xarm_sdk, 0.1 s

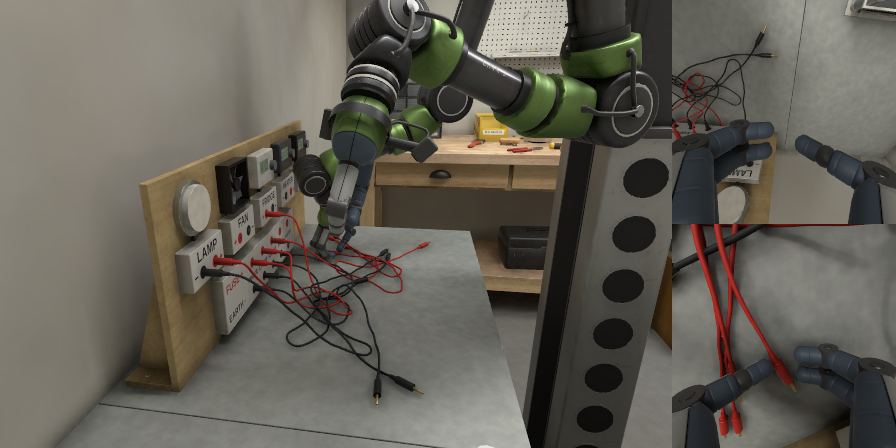R 430 -161 806, 2 -5 -100, 58 81 -3, 20, tips 0 -19 129, 12 18 131, -12 18 131. L 316 389 1075, 22 0 -97, 0 100 0, 20, tips 0 19 129, 12 -18 130, -12 -18 130. Base. Camera 225 874 1252, 18 -93 -33, -98 -18 -2
right.set_servo_cartesian([429.7, -160.5, 806.0, -178.3, 2.9, 144.4])
right.set_gripper_position(138)
right.move_thumb(0.0, -19.4, 129.3)
right.move_index(11.5, 17.7, 130.5)
right.move_middle(-11.5, 18.4, 131.0)
left.set_servo_cartesian([315.7, 389.2, 1074.8, -179.8, 12.8, -179.8])
left.set_gripper_position(137)
left.move_thumb(0.0, 19.4, 129.2)
left.move_index(11.5, -18.0, 130.5)
left.move_middle(-11.5, -18.3, 130.5)
base.move(0.0, 0.0, 0.0)

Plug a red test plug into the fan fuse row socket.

right.set_servo_cartesian([430.4, -163.1, 805.5, -178.0, 2.9, 154.9])
right.move_thumb(0.0, -20.1, 129.3)
right.move_index(11.5, 18.0, 130.7)
right.move_middle(-11.5, 18.1, 130.8)
left.set_servo_cartesian([316.0, 389.2, 1074.7, -179.8, 12.9, -179.8])
left.move_index(11.5, -18.5, 130.2)
left.move_middle(-11.5, -18.9, 130.3)
